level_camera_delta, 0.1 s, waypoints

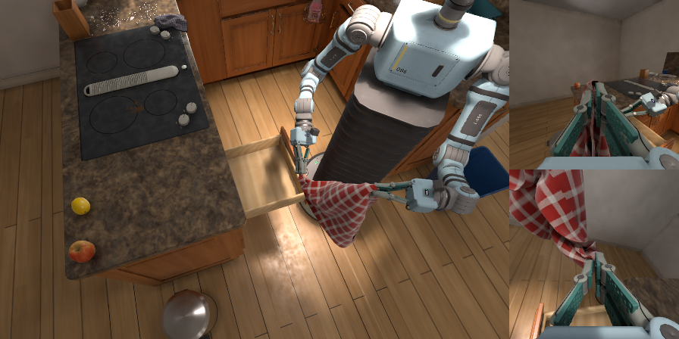R 169 899 441, -5 38 -92, -92 -38 -10, 3. L 342 724 288, -99 0 12, 12 0 99, 3. Camera 1970, 0 90 44, 100 0 0

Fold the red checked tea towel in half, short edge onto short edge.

R516513495496499481502 L499486496500499501497
